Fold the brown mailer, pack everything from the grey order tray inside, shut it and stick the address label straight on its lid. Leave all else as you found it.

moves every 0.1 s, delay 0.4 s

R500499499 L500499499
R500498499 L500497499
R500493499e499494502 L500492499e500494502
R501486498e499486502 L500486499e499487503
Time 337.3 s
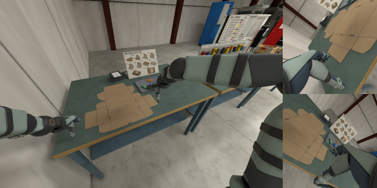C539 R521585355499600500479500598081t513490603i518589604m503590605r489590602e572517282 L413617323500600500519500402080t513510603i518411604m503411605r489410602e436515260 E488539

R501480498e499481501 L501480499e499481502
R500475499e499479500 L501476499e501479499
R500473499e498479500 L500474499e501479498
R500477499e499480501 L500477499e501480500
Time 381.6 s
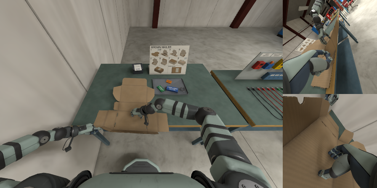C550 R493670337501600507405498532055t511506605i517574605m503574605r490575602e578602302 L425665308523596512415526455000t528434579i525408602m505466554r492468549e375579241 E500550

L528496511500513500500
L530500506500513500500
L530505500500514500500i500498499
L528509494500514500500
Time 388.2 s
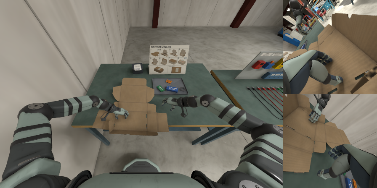C550 R550650346486599510420483557057t513505605i518574605m503575606r490575602e616589276 L466669334502600496401501489055t513497605i518432605m504427604r490425602e401582294 E500550

Rt501500500i500502500 Lt499496500
Rt518509500i501509499m500505500r500501500 Li500497500
Rt540530492i502523494m500520499r499510499
Rt546552478i503534485m500540491r498524496
Rt528564464i504535480m500545483r496538486
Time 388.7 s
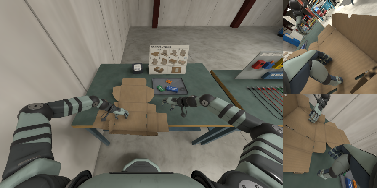C550 R549650347486599510420483557057t513505605i518574605m503575606r490575602e616589276 L466669334502600496401501489056t513497604i518430605m504427604r490425602e401582294 E500550

Rt498559462i503522485m501534481r497535482
Rt487537475m501514489r498518488
Rt491517487i501504495m500505495r499508493
Rt494503500i501498502m500491507r499500500
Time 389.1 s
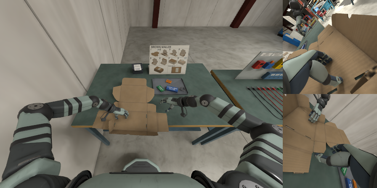C550 R549650347486599510420483557051t557538595i520601597m503603603r488591601e616589276 L466669334502600496401502489056t513498604i518429605m504427604r490425602e401582294 E500550

Rt494494508i501490508m500451519r501476514
Rt488487514i501479516m501415497r504430508
Rt481483513i502482513m501419463r506416473
Rt482487509m500453449r505440451
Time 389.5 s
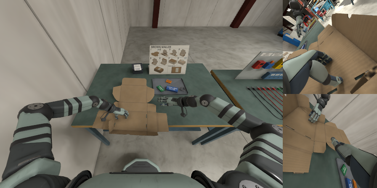C550 R549650347486599510420483557024t551585563i522617585m504626588r486618586e616589276 L466669334502600496401502489056t513498604i518429605m504427604r490425602e401582294 E500550

Rt488494503i500491504m500488464r503478455
Rt495497500i500495502
Rt499498501i499496501m500500495r500500494
R500504502t500498500m500500498 Lt499497500i500497500
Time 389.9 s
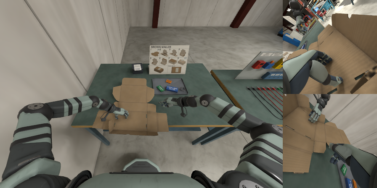C550 R549650347486599510420483557000t536572578i524599599m504537578r491539583e616589276 L466669334502600496401502489056t513498604i518429605m504427604r490425602e401582294 E500550

R503519507502499502500r500500499
R506532512503498504500
R507538515503497505500
R504537513503498504500
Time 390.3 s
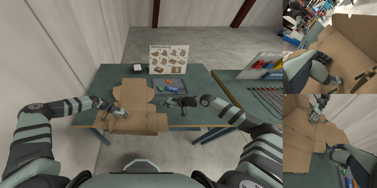C550 R549650347486599510420483557000t528567579i524592602m504534554r492531550e616589276 L466669334502600496401502489057t513498604i518429605m504427604r490425602e401582294 E500550

R496534508502499502500e486521506
R487528503
R478517501
R475503499500499500500 Li500498500
